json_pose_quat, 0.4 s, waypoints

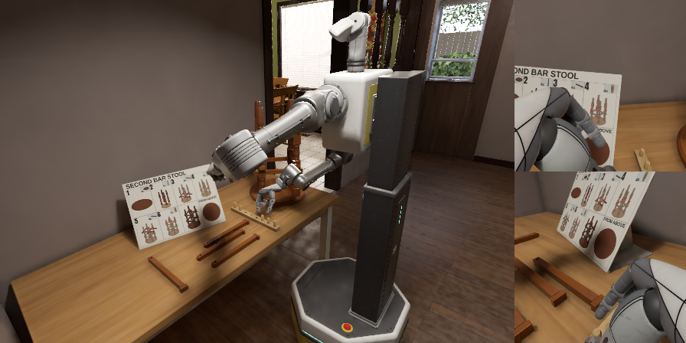R 395 162 670, -18 54 -82, 94 34 1, 13, tips 15 30 134, 17 72 136, 7 47 80, -11 44 71. L 464 318 885, 5 -57 -82, -100 -9 0, 13, tips 15 -30 134, 17 -72 135, 7 -47 80, -11 -43 71. Base. Camera -406 1141 1411, 60 -70 -39, -77 -63 -4
{"right": {"position": [0.395, 0.162, 0.670], "rotation": [0.240, -0.548, -0.781, -0.177], "gripper": 0.013, "thumb": [0.015, 0.030, 0.134], "index": [0.017, 0.072, 0.136], "middle": [0.007, 0.047, 0.080], "ring": [-0.011, 0.044, 0.071]}, "left": {"position": [0.464, 0.318, 0.885], "rotation": [0.202, 0.706, -0.643, 0.220], "gripper": 0.013, "thumb": [0.015, -0.030, 0.134], "index": [0.017, -0.072, 0.135], "middle": [0.007, -0.047, 0.080], "ring": [-0.011, -0.043, 0.071]}, "base": [0.000, 0.000, 0.000]}

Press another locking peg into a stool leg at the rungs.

{"right": {"position": [0.397, 0.164, 0.642], "rotation": [0.235, -0.549, -0.780, -0.186], "thumb": [0.016, 0.030, 0.134], "index": [0.016, 0.072, 0.135], "ring": [-0.011, 0.044, 0.070]}, "left": {"thumb": [0.015, -0.029, 0.134], "index": [0.017, -0.071, 0.135], "ring": [-0.011, -0.044, 0.070]}}
